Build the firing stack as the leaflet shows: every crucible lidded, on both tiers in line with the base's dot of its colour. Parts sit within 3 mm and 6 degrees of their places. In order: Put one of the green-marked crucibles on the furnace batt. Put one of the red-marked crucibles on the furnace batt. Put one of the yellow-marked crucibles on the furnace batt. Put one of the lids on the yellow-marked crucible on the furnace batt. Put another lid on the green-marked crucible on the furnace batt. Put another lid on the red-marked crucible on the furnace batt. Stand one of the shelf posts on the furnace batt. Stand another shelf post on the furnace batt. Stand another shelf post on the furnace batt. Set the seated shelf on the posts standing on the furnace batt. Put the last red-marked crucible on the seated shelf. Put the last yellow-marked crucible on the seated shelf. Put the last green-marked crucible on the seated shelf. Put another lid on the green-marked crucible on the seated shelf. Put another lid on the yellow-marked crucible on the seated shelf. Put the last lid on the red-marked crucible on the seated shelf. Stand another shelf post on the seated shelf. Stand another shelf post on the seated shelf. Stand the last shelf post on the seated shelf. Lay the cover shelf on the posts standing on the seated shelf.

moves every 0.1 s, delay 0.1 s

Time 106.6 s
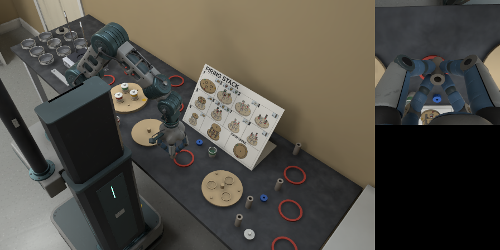C548 R482760451501600499502501600017t500482656i518500657m500518657r483500657e432647478

R482495556500503501500
R481495554500503501500
R480495553500503500500
R478495552501503500500
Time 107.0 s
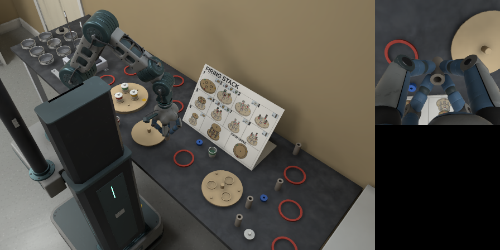C548 R475758477501600499507501600017t500482656i518500657m500518657r483500657e423644491

R476495550501503501500
R474495548500503501500
R471494548500503500500
R468493549501503500500
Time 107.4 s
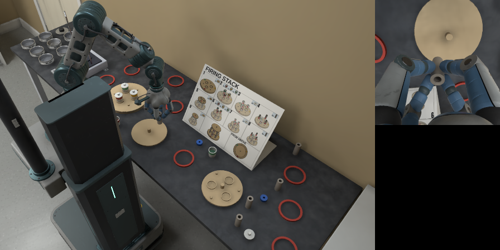C548 R465755498500600499511501599017t500482656i518500657m500518657r483500657e412641501

R465494547501504501500
R464495545500504501500
R462494543500503500500
R461493542500503500500
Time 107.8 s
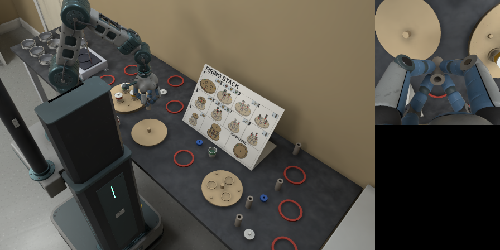C548 R450753519500600500517500599017t500482656i518500657m500518657r482500657e399638508

R459493540501503501500
R457494539501503501500
R455495538500503500500
R453496536500503500500
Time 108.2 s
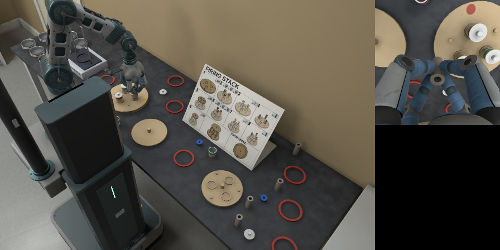C548 R433750536500600500522500598017t500482656i518500657m500518657r482500657e385636512

R454499533
R457503530501501501500
R460511527
R464518523500501500500
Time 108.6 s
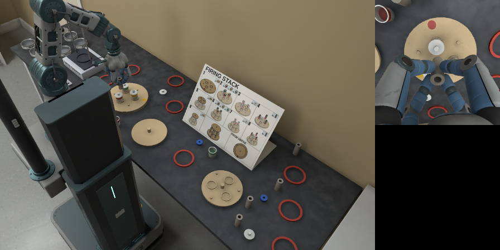C548 R413750550500600500525500597017t500482656i518500657m500518657r482500657e374636514

R477522514
R490520507
R498512502
R500504500
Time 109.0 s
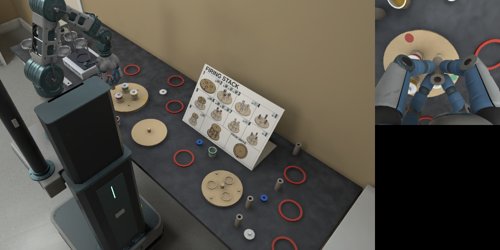C548 R403758557501600499526501597017t500482656i518500657m500518657r482500657e373639520

hold
hold
hold
hold
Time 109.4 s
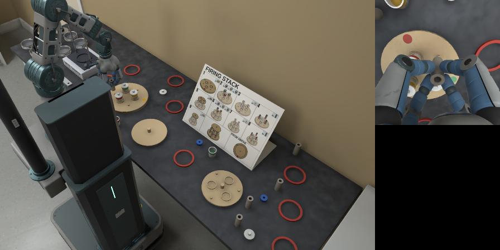C548 R403759557500600500526500597017t500482656i518500657m500518657r482500657e373639521

R500506501501500499500
R500513503502500498500
R499517502501500498500
R499516500
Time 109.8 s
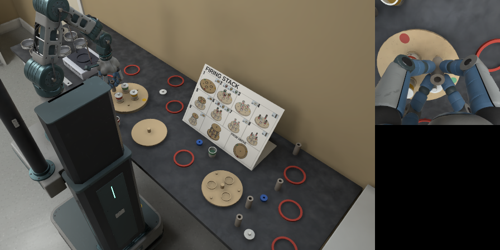C548 R403762558502600501526499597017t500482656i518500657m500518657r482500657e374640522

R499513499
R499510499
R499506499
Rt500506498i489499495r511499495
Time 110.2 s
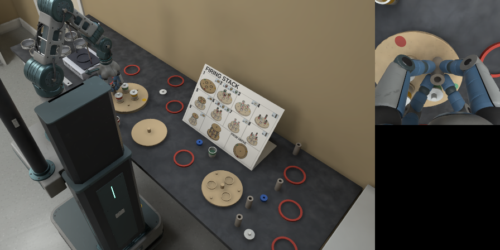C548 R403768558503600501526498597017t500482656i518500657m500518657r482500657e376643526

Ri489499495r511499495
Ri489499495r511499495
R500500500i489499495r511499495
Ri489499495r511499495
Rt500506497i489499495r511499495
Ri489499495r511499495
Rt500505498i490499496m500490495r509499496
Rt500502499i496500498m500496498r504500498
Rt500499500i501500500m500501500r499500500
Rt500497500i503500500m500503500r497500500
Rt500495500i505500500m500504500r495500500
Rt500486500i514500500m500514500r486500500
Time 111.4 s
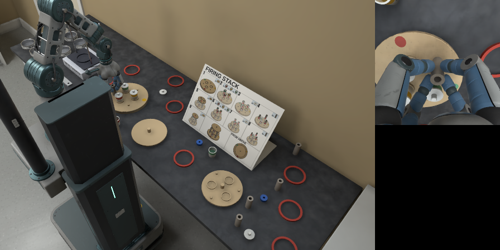C548 R403768558503600501526498597021t500480657i520500657m500520657r480500657e376643526

Rt500488500i512500500
Rm500510500r491500500
Rm500504500
hold
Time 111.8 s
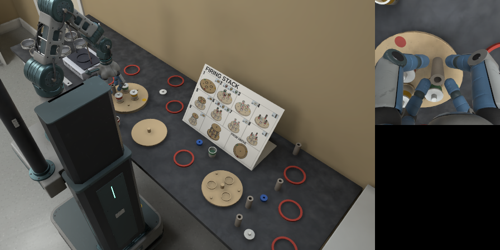C548 R403768558503600501526498597046t500467657i532500657m500532657r468500657e377643526

hold
R500493500
R499484500
R500474499
R503468498
